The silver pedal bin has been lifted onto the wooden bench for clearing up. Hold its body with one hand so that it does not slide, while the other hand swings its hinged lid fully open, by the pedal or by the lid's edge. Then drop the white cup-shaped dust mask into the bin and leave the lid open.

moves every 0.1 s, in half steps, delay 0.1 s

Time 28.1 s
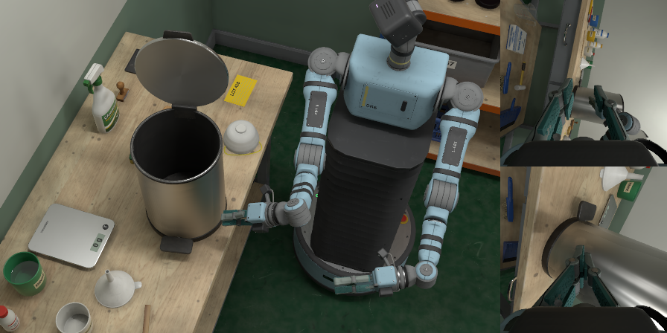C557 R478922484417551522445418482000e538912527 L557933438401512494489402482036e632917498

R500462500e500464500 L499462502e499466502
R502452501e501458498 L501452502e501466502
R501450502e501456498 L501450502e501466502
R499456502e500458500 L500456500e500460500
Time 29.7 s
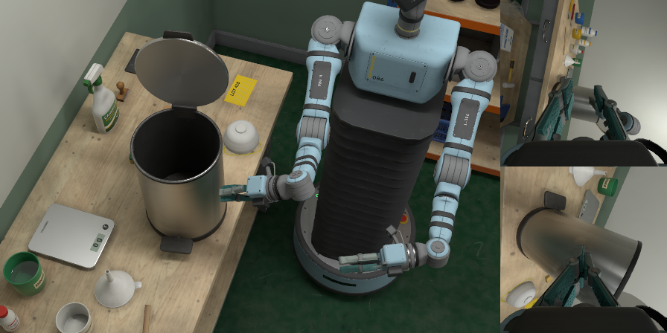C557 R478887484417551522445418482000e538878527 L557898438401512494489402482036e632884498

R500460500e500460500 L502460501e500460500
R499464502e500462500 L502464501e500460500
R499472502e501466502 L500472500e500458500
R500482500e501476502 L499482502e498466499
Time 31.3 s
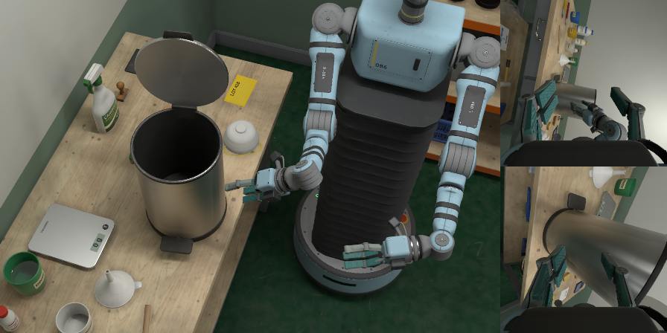C557 R488896490426565518433427490069e544881534 L557888438401512494489402482099e631871498

R534590554489508474534
R529586558489508474500
R523586563489508474500
R515584571488508476500
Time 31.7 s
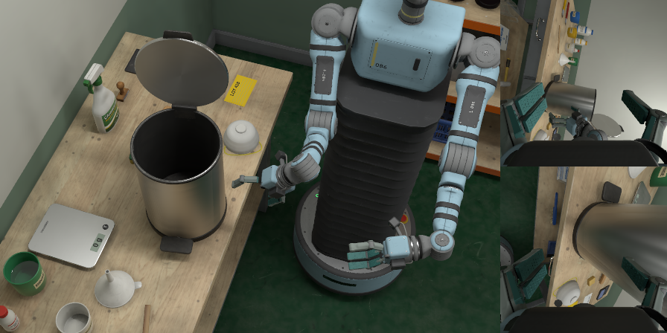C557 R496916502441579514420440500120e546894547 L557888438401512495489402482120e631871498

R506580573488506476500
R496576578491506474500
R489568582491504474500
R480556590493504473500
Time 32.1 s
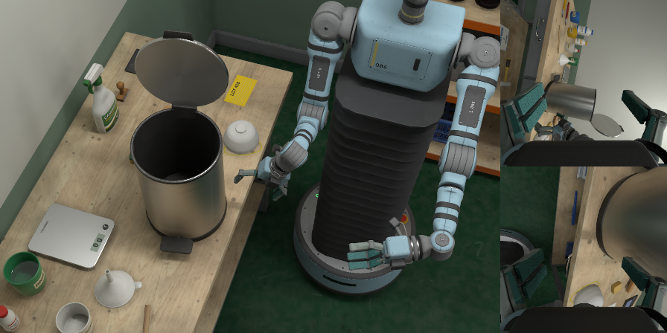C557 R498934517457590508411456508120e540905565 L557888438401512495489402482120e631871498

R474540597496504472500
R467514599502504471500
R465492600507504469500
R468474601515506471500
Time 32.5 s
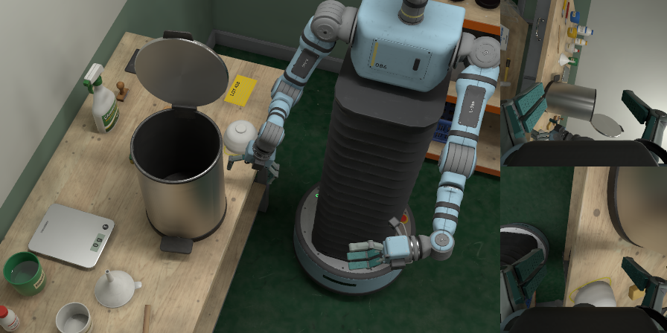C557 R492942538475597506404474512120e520905590 L557888438401512495489402482120e631871498

R475464601520508473500
R483460601526510474500
R490458599528510475500
R494464577525508480500 L502500501
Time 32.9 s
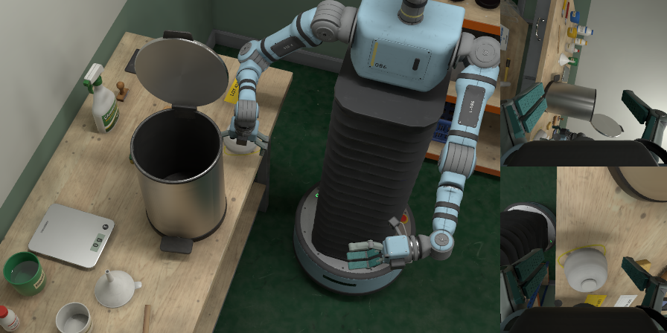C557 R487936560494598519402492515120e496886608 L557888438401512495489402482120e631871498

R495474553518508487500
R498486529512504493500
hold
hold
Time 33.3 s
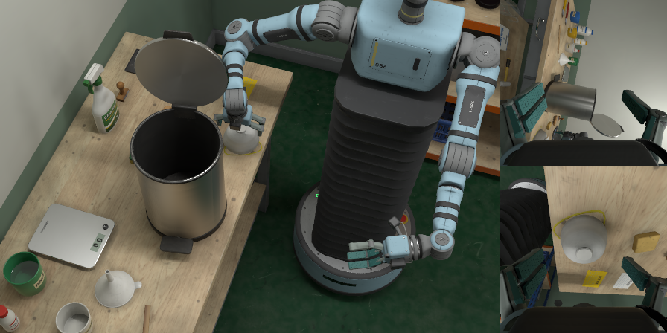C557 R486930572505595531402499519120e488873614 L557888438401512494489402482120e632871498

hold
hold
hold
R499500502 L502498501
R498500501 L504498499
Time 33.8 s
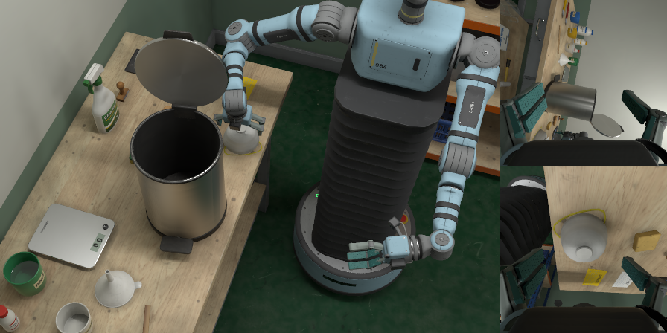C557 R486930572505595532402499519120e489873613 L557888438401512494489402482120e632871498

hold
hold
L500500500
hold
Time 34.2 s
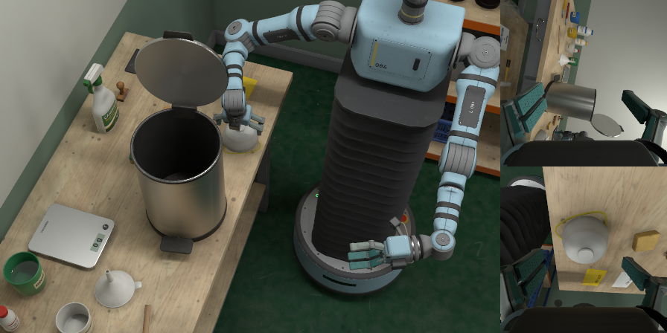C557 R486930572505595532402499519120e488873613 L557888438401512494489402482120e632872498

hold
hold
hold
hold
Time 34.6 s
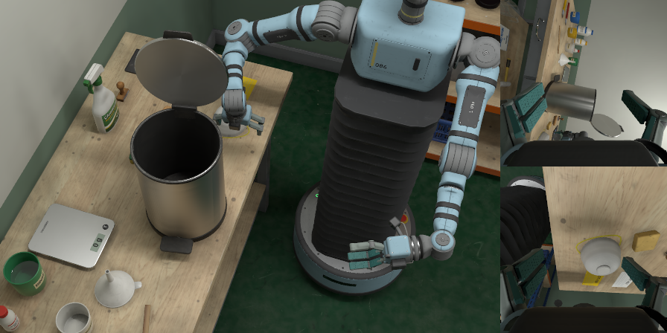C557 R486930572505595532402499519120e488873613 L557888438401512494489402482120e632871498

R489498522504502499500
R476496545509502496500
R469498558512500495500
R466500561511500497500
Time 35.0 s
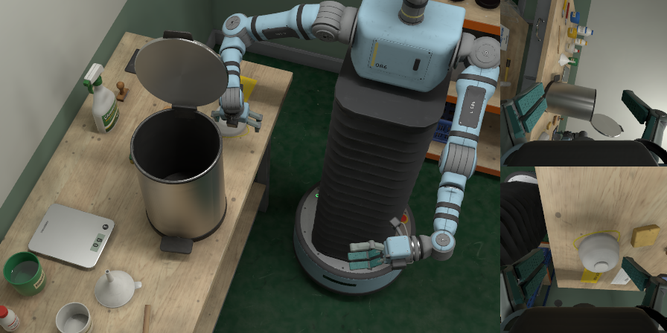C557 R484930577507593535402499520120e486867616 L557888438401512494489402482120e632871498

R470500554511502499500
R479500538509502498500
R488500519
hold
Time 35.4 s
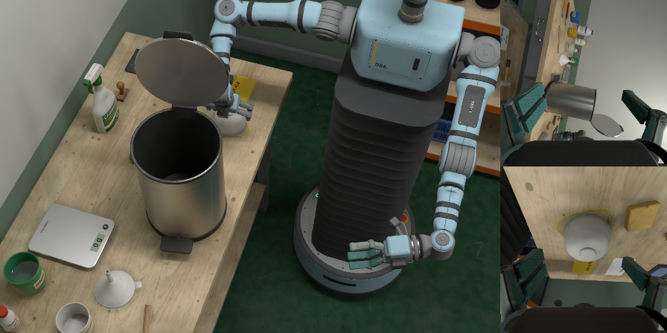C557 R477931588509590542402500520120e481850616 L557888438401512494489402482120e632871498

R500498500
hold
hold
R498516506502500499500
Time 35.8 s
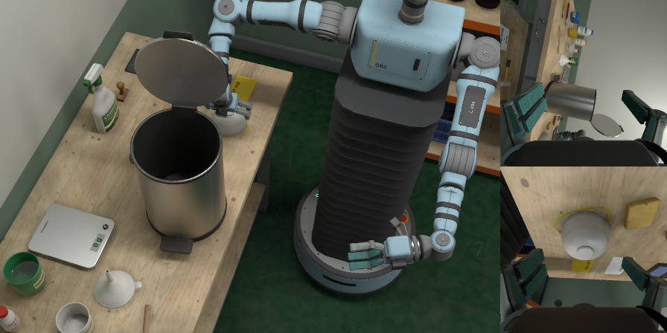C557 R477931588509590542402500520120e480848615 L557888438401512494489402482120e632871498

R499534510
R502546513502500501500
R503548518504500501500
R505546520
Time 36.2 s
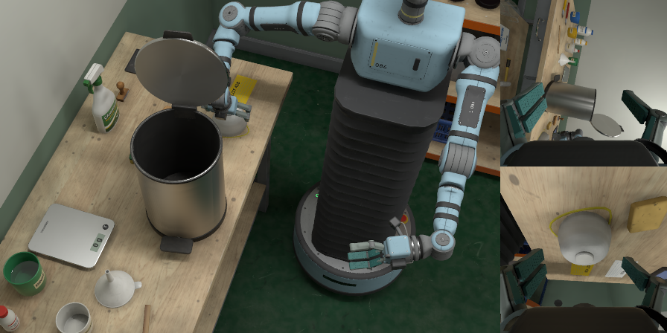C557 R476937591510589544402501521120e485862619 L557888438401512494489402482120e632871498

R505544520
R506536516499500502500
R505526512
hold
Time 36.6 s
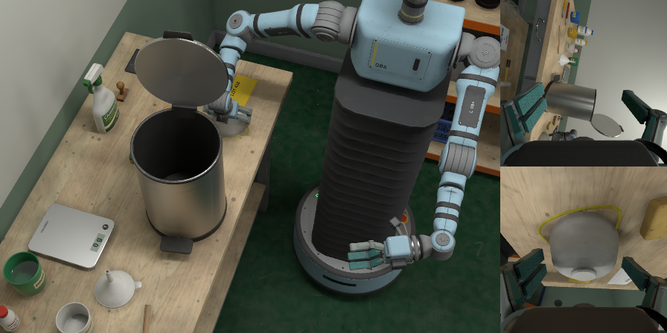C557 R477946595510589545402501521120e490871621 L557888438401512494489402482120e632871498

hold
R500500500
hold
hold
hold
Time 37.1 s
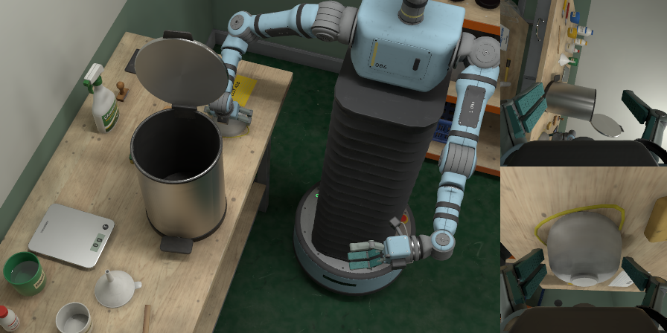C557 R477948596510589545402500521120e491872621 L557888438401512494489402482120e632871498

R501500498
hold
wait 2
R500498500500500500460
R500498500500500500460
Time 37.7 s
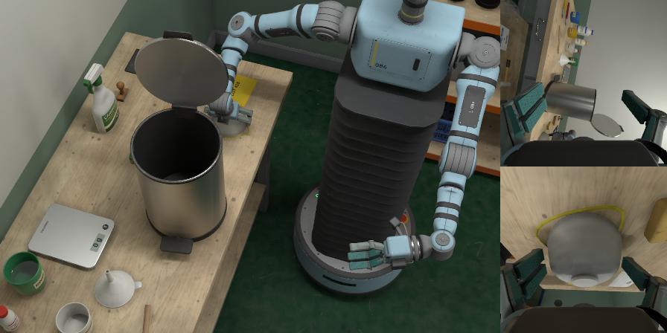C557 R477948595510589545402500521120e491873621 L557888438401512494489402482120e632871498

R500500500500500500460
R500500500500500500464
hold
hold
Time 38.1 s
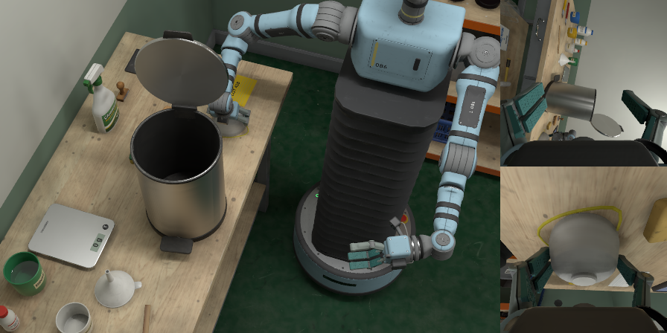C557 R477948595510589545402500521101e491872621 L557888438401512494489402482120e632871498

hold
hold
hold
hold
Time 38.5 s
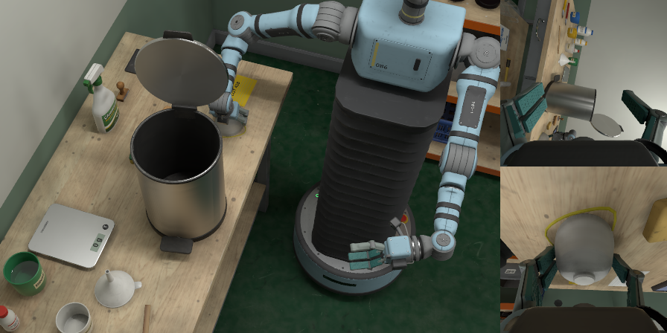C557 R477947595510589545402500521088e491872621 L557888438401512494489402482120e632871498

hold
R498484501
R498462493499500502500
R501458467496496513500
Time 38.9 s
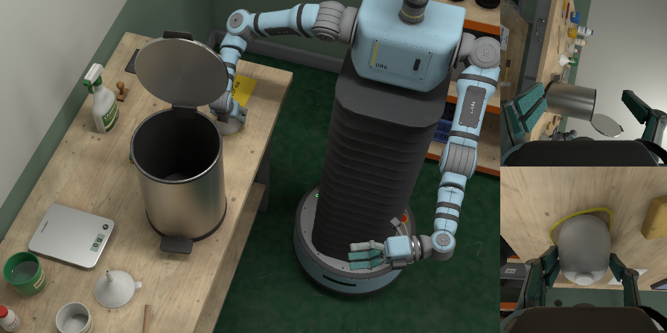C557 R477945595509589545402500521080e490870621 L557888438401512494489402482120e632871498

R502468442493492523496
R502476430489492530500
R502484430485492531500
R503488432482494532500
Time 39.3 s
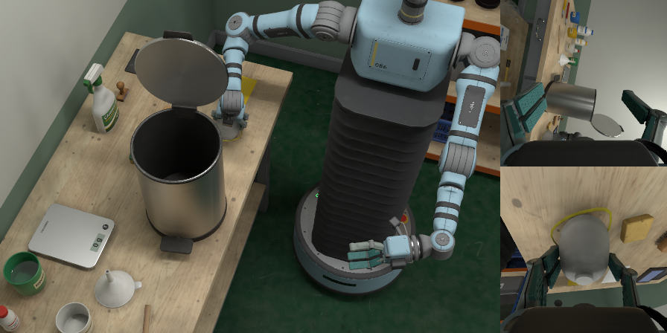C557 R477938582490592539403483516078e489871619 L557888438401512494489402482120e632871498

R503490434480494532500
R504490437476494531500
R507488440475494530500
R512486443476496531500
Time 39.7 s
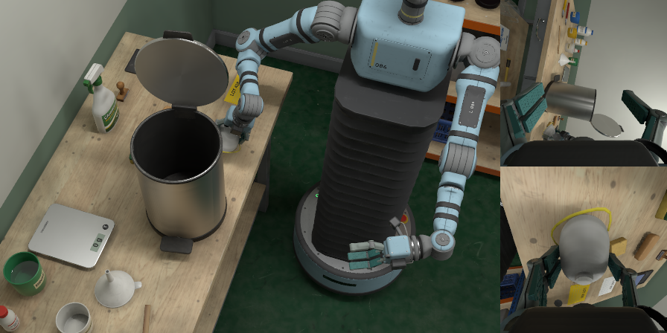C557 R478936568468592524408464516077e497884615 L557888438401512494489402482120e632871498

R516484446476496531500
R516478451476498531500
R515468450476500531500
R515454450476502531500
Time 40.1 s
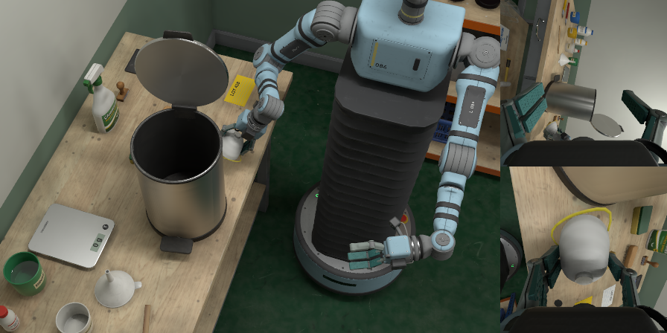C557 R481930556446584506419446524077e514900610 L557888438401512494489402482120e632871498

R515442450476506531500
R515426450475510528500
R515414450476512526500
R516408453479514523500
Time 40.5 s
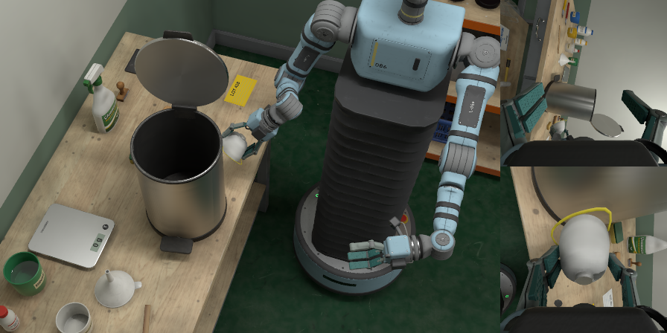C557 R484917546432573497431438537077e526907600 L557888438401512494489402482120e632871498

R517406455482514520500
R517402455483514516500
R517402457484514512500
R514402458487512509500
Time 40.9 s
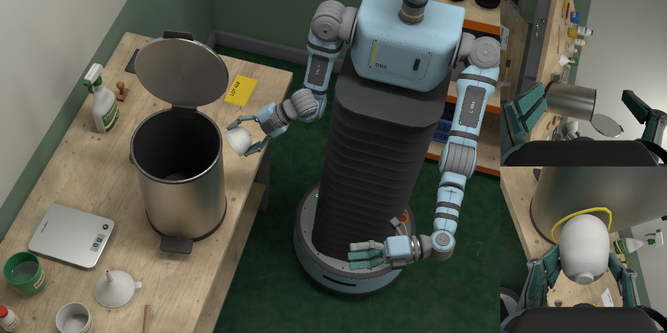C557 R488897536424564494443436552077e542909576 L557888438401512494489402482120e632871498

R510400457490512507500
R507400454493512508500
R501402452495510509500
R494402455495506509500
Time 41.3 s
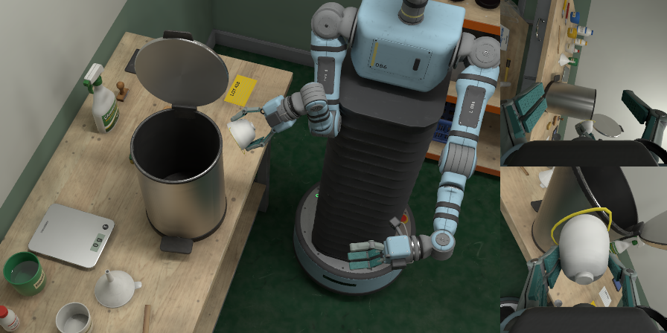C557 R490875527421561497450438560077e550897550 L557888438401512494489402482120e632871498

R488400457497506512500
R474404461498506514500
R459410469497508516500
R435428481499510518500
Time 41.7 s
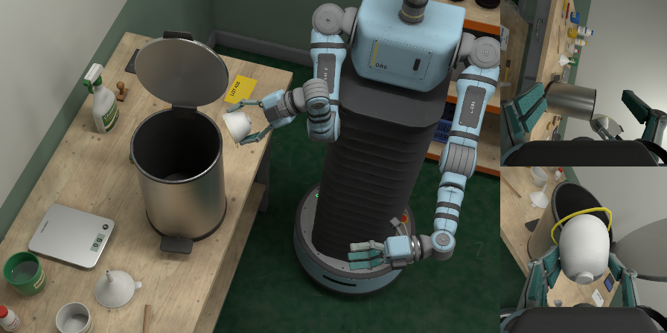C557 R485852517416553503461434564077e543878533 L557888438401512494489402482120e632871498

R410448493503510520500
R400478508504508516500
R397500518503506511500
R405518512504504509500
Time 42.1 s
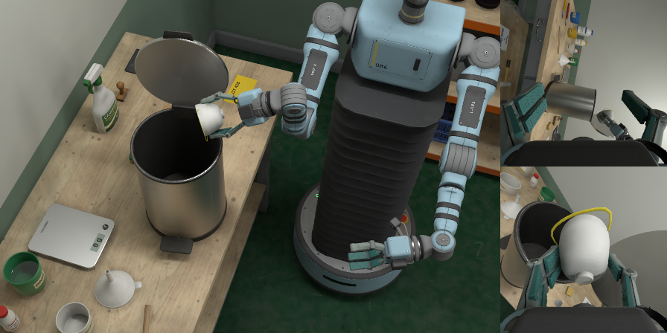C557 R464847517411544512473429565077e523875536 L557888438401512494489402482120e632871498

R413532500503502505500
R428548477501498498500
R441558460497496495500
R456554464498496493500
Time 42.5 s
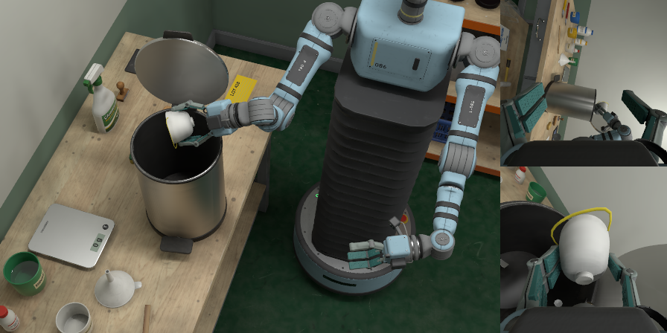C557 R448855514411544514475427564077e514876542 L557888438401512494489402482120e632871498

R469542476498496493500
R484522489
R496506499496498499500
hold
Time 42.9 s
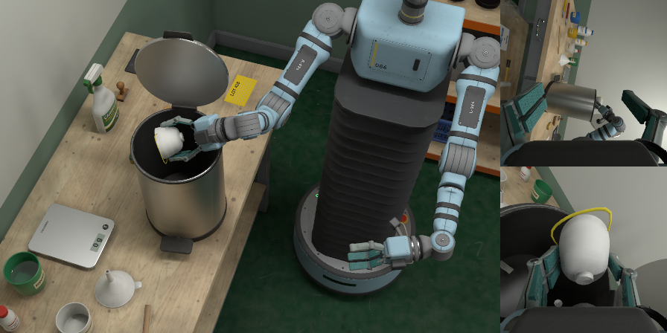C557 R442863510413547514472429565077e511875544 L557888438401512494489402482120e632871498

hold
R502498499500498500540
R501500498500500500540
R500500500500500500540
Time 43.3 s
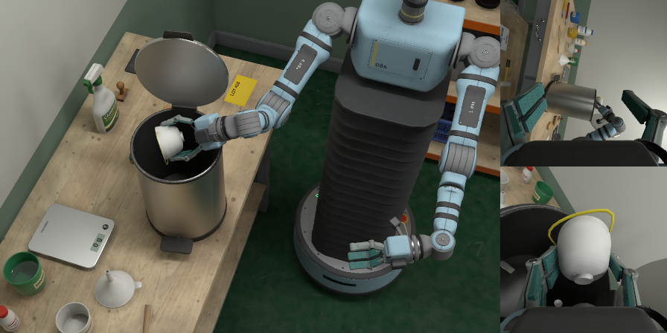C557 R443863510413547512471430565085e511875544 L557888438401512494489402482120e632871498

R500500500500500500528
hold
hold
hold
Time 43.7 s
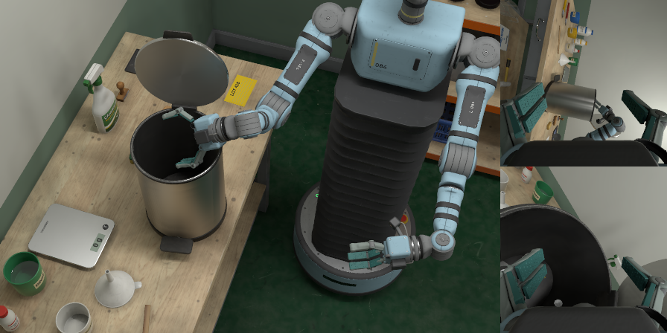C557 R443863510413547513471430565120e511875544 L557888438401512494489402482120e632871498

hold
hold
hold
hold
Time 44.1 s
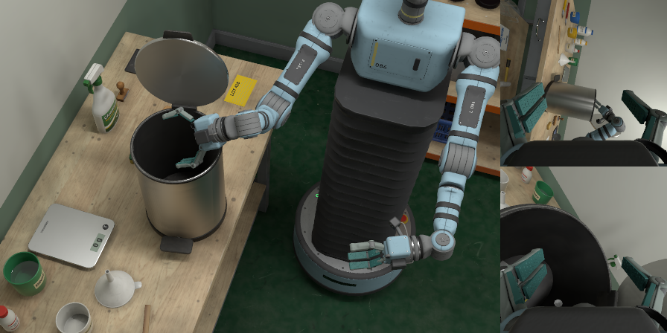C557 R443863510413547513471430565120e511875544 L557888438401512494489402482120e632871498

R514478510501500504500
R531456522502500507500
R546444534502500507500
R554436537500500508500
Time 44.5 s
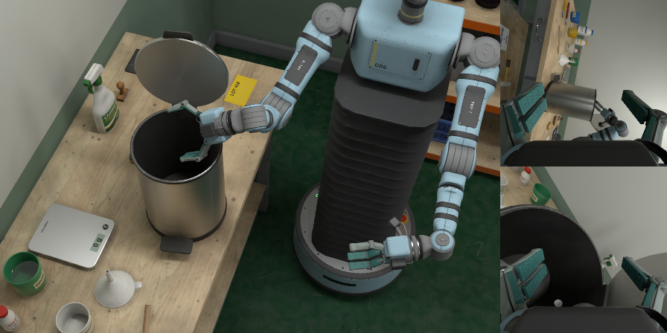C557 R447857513411544512473428564120e512876544 L557888438401512494489402482120e632871498

R534432504490502512500
R508430465479502515500
R496434443472500517500
R493444438472498519500
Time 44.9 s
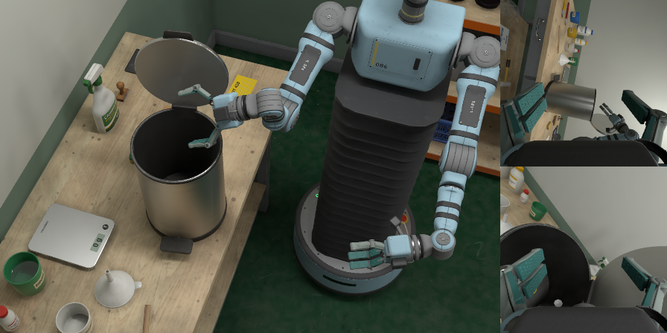C557 R453842511408537507479434572120e516872538 L557887438401512494489402482120e632871498

R496458451477496516500
R499472466482496511500
R500484485490496507500
hold
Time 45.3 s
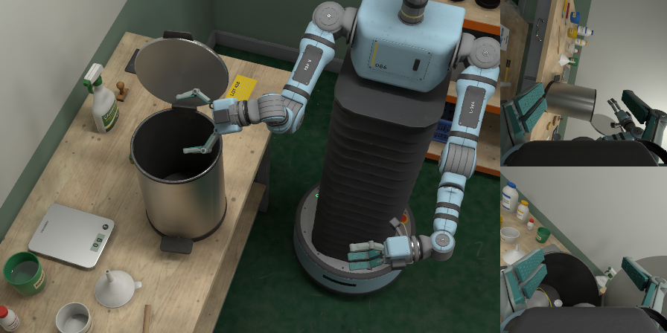C557 R452834501404529502484444581120e519866534 L557888438401512494489402482120e632871498

hold
R500500500
R501500498
hold
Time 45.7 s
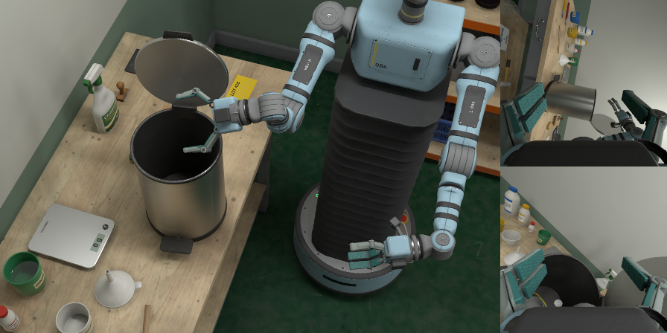C557 R452834502404528500484444581120e519867534 L557888438401512494489402482120e632871498

hold
hold
hold
hold
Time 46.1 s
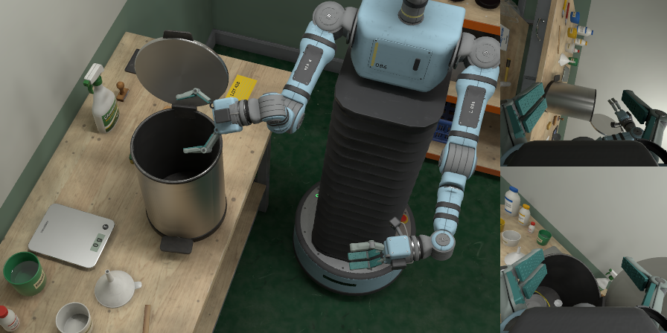C557 R452834501404528500484444581120e519867534 L557888438401512494489402482120e632871498

hold
hold
hold
hold
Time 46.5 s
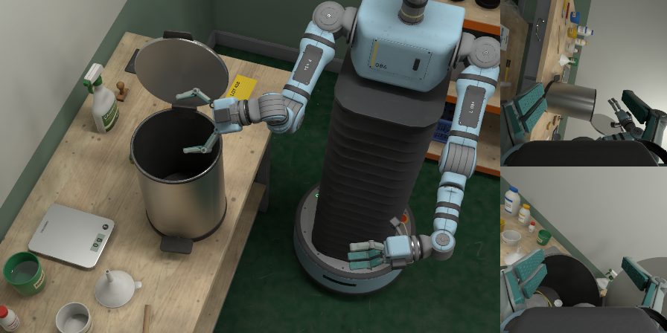C557 R452834501404528500484444581120e519867534 L557888438401512494489402482120e632871498

hold
hold
hold
hold
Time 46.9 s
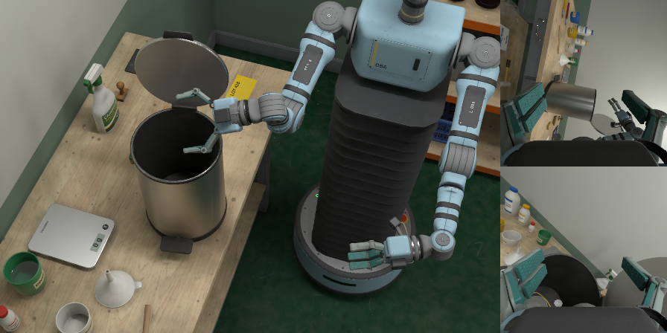C557 R452834501404528500484444581120e519867534 L557888438401512494489402482120e632871498

hold
hold
hold
hold
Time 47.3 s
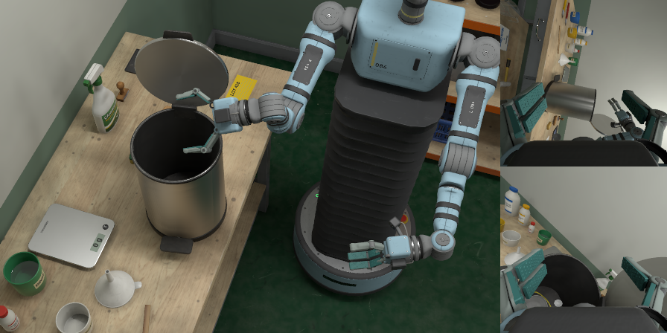C557 R452834501404528500484444581120e519867534 L557888438401512494489402482120e632871498

hold
hold
hold
hold
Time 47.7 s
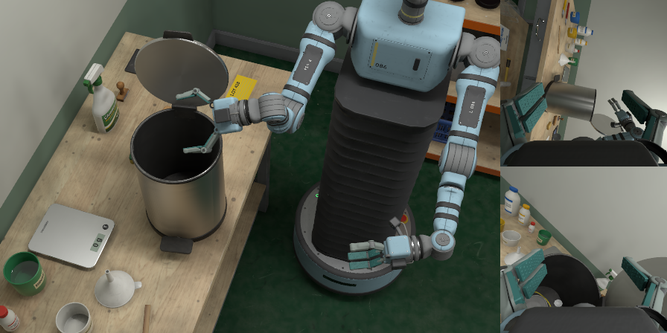C557 R452834501404528500484444581120e519867534 L557888438401512494489402482120e632871498

hold
hold
hold
hold
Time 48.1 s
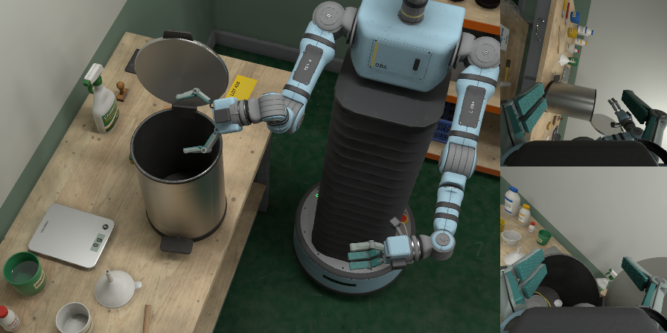C557 R452834501404528500484444581120e519867534 L557888438401512494489402482120e632871498

done
